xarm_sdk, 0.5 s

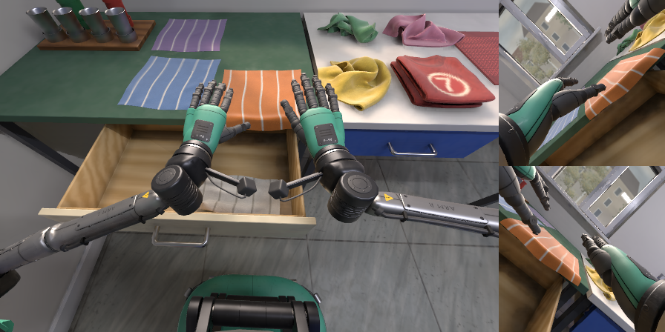R 518 -105 811, 68 0 -73, 72 18 67, 30, tips 55 104 75, 27 143 96, 4 153 102, -18 145 98, -40 123 85. L 521 85 810, 69 1 -73, -72 18 -67, 55, tips 76 -59 104, 23 -125 115, 4 -132 118, -16 -134 108, -37 -120 89. Base. Camera 198 3 1152, 52 3 -85, 4 -100 -1
right.set_servo_cartesian([517.7, -104.9, 811.1, 137.2, 7.1, 97.4])
right.set_gripper_position(264)
right.move_thumb(55.3, 103.6, 74.7)
right.move_index(26.6, 143.3, 96.5)
right.move_middle(4.3, 153.5, 102.2)
right.move_ring(-17.8, 144.5, 97.7)
right.move_little(-39.7, 122.8, 85.0)
left.set_servo_cartesian([521.3, 85.1, 810.3, -137.2, 7.4, -97.3])
left.set_gripper_position(487)
left.move_thumb(75.8, -58.5, 104.3)
left.move_index(23.1, -124.7, 114.6)
left.move_middle(4.5, -132.4, 117.9)
left.move_ring(-15.7, -133.9, 107.7)
left.move_little(-37.3, -119.7, 89.2)
base.move(0.0, 0.0, 0.0)

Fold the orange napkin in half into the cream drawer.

right.set_servo_cartesian([517.9, -103.9, 810.7, 137.3, 7.1, 97.4])
right.set_gripper_position(262)
right.move_index(26.7, 143.2, 96.6)
right.move_middle(4.4, 153.5, 102.2)
right.move_ring(-17.9, 144.1, 97.8)
left.set_servo_cartesian([521.3, 85.1, 810.2, -137.3, 7.4, -97.3])
left.set_gripper_position(850)
left.move_thumb(15.5, 12.3, 123.2)
left.move_index(21.2, -106.3, 124.1)
left.move_middle(3.7, -106.2, 125.6)
left.move_ring(-12.4, -106.9, 121.3)
left.move_little(-28.5, -104.9, 102.2)
